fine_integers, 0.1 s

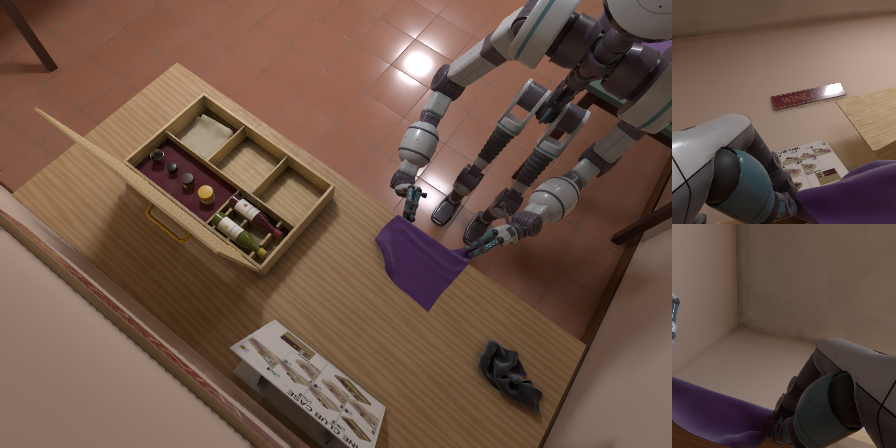R 582 -212 785, 91 40 8, -9 0 100, 0, tips 21 48 155, 30 63 155, 5 62 155. L 582 29 827, 79 -45 -42, -47 1 -88, 0, tips 21 -49 154, 30 -63 155, 6 -62 155. Base. Camera 1336 -141 2197, -37 -17 -91, -58 81 8
58212,-21218,78540,9073,14459,15248,0,2060,4768,15453,2964,6251,15482,547,6174,15479,58204,2855,82728,-14009,18726,-13616,0,2106,-4877,15440,3028,-6333,15516,632,-6195,15450,0,0,0

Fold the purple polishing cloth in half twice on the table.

57671,-21433,79305,9603,14835,15135,0,2293,6525,14880,2899,5230,15143,605,5695,15282,58196,2853,82830,-14007,18723,-13616,0,2269,-6555,14881,2874,-5206,15057,658,-5806,15240,-1,15,1
